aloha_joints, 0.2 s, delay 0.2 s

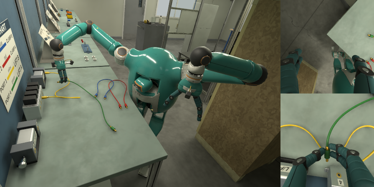R joints 73 123 -68 110 112 -75 -57, 331 -526 91, -1 1 -100, 44 90 0, 8, tips 0 -13 145, 12 11 146, -12 12 146. L joints 127 88 -80 113 -61 100 -35, 398 269 243, 0 0 -100, 0 -100 0, 126, tips 0 75 145, 12 -74 147, -12 -74 147. Torso joints 443. Base. Camera 963 285 629, -79 -31 -53, -43 90 12
[2.209, 1.538, -1.390, 1.970, -1.069, 1.754, -0.616, 1.00, 0.000, 0.075, 0.145, 0.012, -0.074, 0.147, -0.012, -0.074, 0.147, 1.274, 2.143, -1.187, 1.923, 1.948, -1.304, -1.002, 0.06, 0.000, -0.013, 0.145, 0.012, 0.011, 0.146, -0.012, 0.012, 0.146, 0.443, 0.000, 0.000, 0.000]

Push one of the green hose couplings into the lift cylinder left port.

[2.210, 1.537, -1.389, 1.968, -1.070, 1.755, -0.616, 1.00, 0.000, 0.075, 0.145, 0.012, -0.074, 0.147, -0.012, -0.074, 0.147, 1.207, 2.137, -1.300, 1.656, 2.014, -1.240, -1.139, 0.00, 0.000, 0.008, 0.134, 0.012, -0.006, 0.139, -0.012, -0.005, 0.139, 0.443, 0.000, 0.000, 0.000]
